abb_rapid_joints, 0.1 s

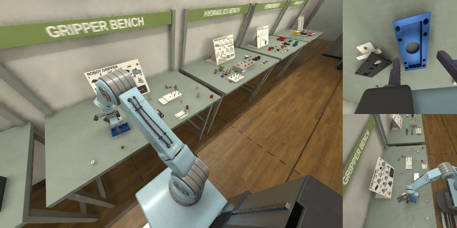R joints -13 46 0 90 -14 52 97, 618 126 49, 0 0 -100, -99 14 0, 72. Torso joints 456. Base. Camera 2 135 663, 54 -42 -73, -62 -78 0
MoveAbsJ [-12.8,45.6,-0.2,89.6,-13.5,52.4,96.9], vmax, fine, tool0;
g_MoveTo 71.6;
Set_torso [455.8];
Set_base [0.0,0.0,0.0];

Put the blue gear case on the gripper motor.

MoveAbsJ [-12.8,45.9,-0.2,89.8,-13.4,51.8,96.9], vmax, fine, tool0;
